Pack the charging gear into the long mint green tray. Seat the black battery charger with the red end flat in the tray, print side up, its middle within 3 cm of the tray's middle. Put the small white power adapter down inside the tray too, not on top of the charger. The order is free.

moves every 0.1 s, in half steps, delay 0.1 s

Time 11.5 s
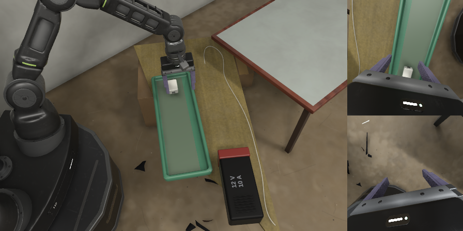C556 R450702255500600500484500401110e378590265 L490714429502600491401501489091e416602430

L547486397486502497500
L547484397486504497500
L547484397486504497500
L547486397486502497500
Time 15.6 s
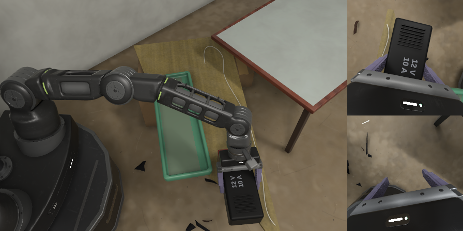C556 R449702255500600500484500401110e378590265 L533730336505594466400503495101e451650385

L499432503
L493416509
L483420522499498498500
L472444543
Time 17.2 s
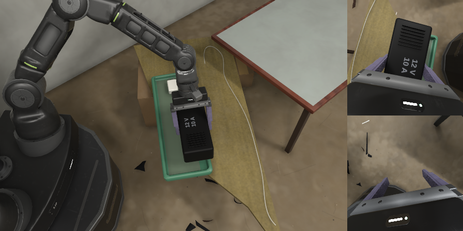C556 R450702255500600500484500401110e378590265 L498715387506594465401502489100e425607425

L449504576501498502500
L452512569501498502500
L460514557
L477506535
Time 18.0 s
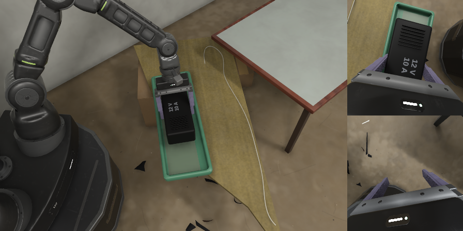C556 R450702255500600500484500401110e378590265 L485719405505594466401501488100e415603432

L502524499
L500524500498500501500
L501510502
L501506502
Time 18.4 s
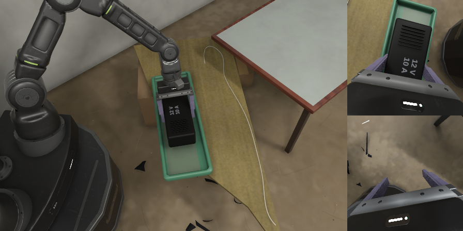C556 R450702255500600500484500401110e378590265 L485725405504593464401500488100e417606434

L500504500
hold
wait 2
L498492501500500500500
hold
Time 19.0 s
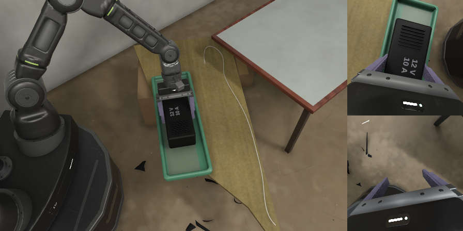C556 R450702255500600500484500401110e378590265 L485726405504594465401500488100e418607434

L501492502
hold
L500498500500500500514
hold
hold
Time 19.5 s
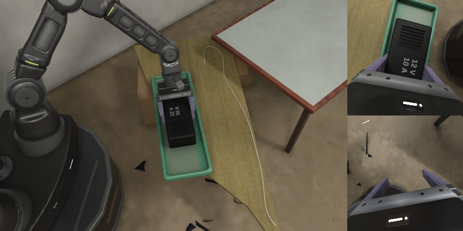C556 R449702255500600500484500401110e378590265 L485726405504594465401500488100e418607434

hold
hold
hold
hold
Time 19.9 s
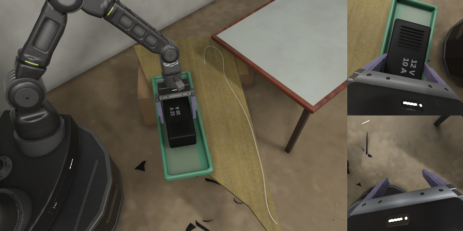C556 R449702255500600500484500401110e378590265 L485726405504594465401500488110e418607434

hold
hold
hold
L500466500
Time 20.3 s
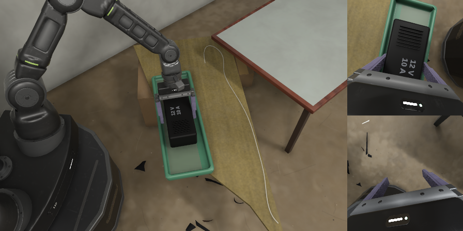C556 R450702255500600500484500401110e378590265 L485726405504594465401500488110e418607434

L498434501
L496420501
L489424504498500501500
L468432513
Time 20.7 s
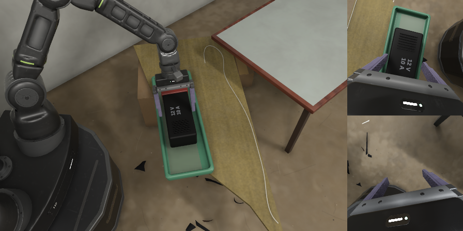C556 R449702255500600500484500401110e378590265 L485713406504594465401500488110e413602432

L449440523
L435446530
L431452532
L454472520
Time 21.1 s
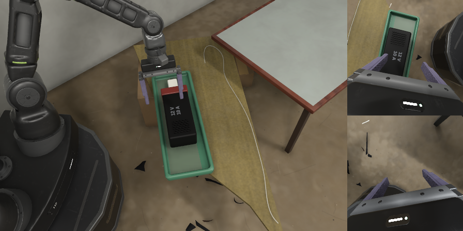C556 R449702255500600500484500401110e379590265 L473700411505593465401500488110e400593429

hold
hold
hold
hold
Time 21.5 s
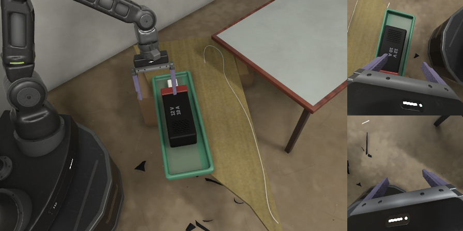C556 R450702255500600500484500401110e379590265 L469698413504593464401500488110e395591427

hold
hold
hold
hold
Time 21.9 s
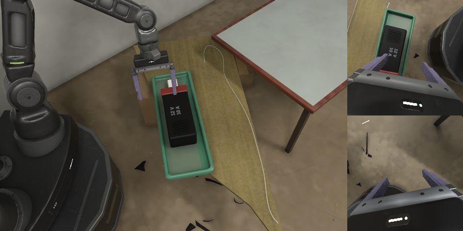C556 R449702255500600500484500401110e378590265 L469698413504593464401500488110e395591428

hold
hold
hold
hold
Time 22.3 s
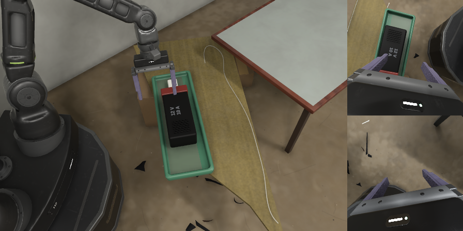C556 R449702255500600500484500401110e378590265 L469698413504593464401500488110e395591428

done
